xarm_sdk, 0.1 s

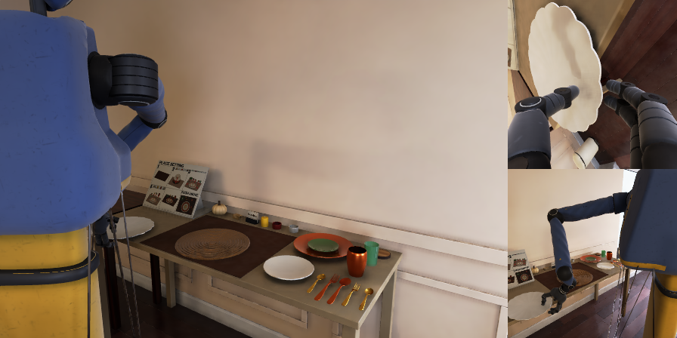R 613 79 18, 61 -6 -79, -78 8 -62, 45, tips 0 -34 176, 15 33 178, -15 33 178. Base. Camera -981 -546 676, 98 -3 -21, -3 -100 0
arm.set_servo_cartesian([613.1, 78.7, 18.1, -141.9, 0.3, -95.6])
arm.set_gripper_position(250)
arm.move_thumb(0.0, -34.5, 176.3)
arm.move_index(15.2, 33.0, 177.7)
arm.move_middle(-15.2, 32.8, 178.1)
base.move(0.0, 0.0, 0.0)

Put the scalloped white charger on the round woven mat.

arm.set_servo_cartesian([629.3, 78.2, 17.0, -142.1, 0.5, -95.5])
arm.set_gripper_position(253)
arm.move_thumb(0.0, -34.8, 176.5)
arm.move_index(15.2, 33.8, 178.2)
arm.move_middle(-15.2, 33.1, 178.2)
